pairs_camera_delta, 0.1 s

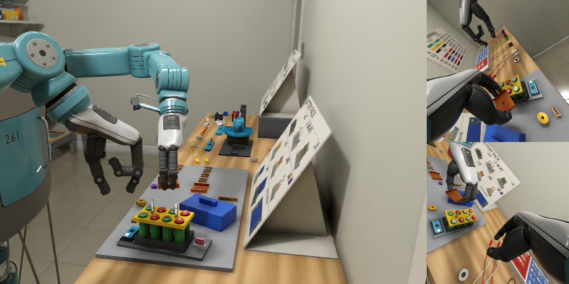R -153 70 613, -2 96 29, 98 -4 20, 12, tips 15 28 125, 15 66 125, 6 44 74. L -97 78 821, -2 96 29, -15 -29 95, 44, tips 16 -15 124, 24 -75 125, 7 -75 125. Camera 442, 2 -96 -28

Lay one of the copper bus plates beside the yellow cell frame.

R: position x=+0 y=+0 z=+0 grip=-1 thumb thumb_x=+0 thumb_y=+0 thumb_z=+0 index index_x=+0 index_y=+0 index_z=+0 middle middle_x=+0 middle_y=+0 middle_z=+0 | L: position x=-10 y=+4 z=-23 rotation rx=-0.2 ry=+9.1 rz=+2.7 grip=-15 thumb thumb_x=+1 thumb_y=-7 thumb_z=-1 index index_x=+0 index_y=+3 index_z=+0 middle middle_x=+0 middle_y=+3 middle_z=-1
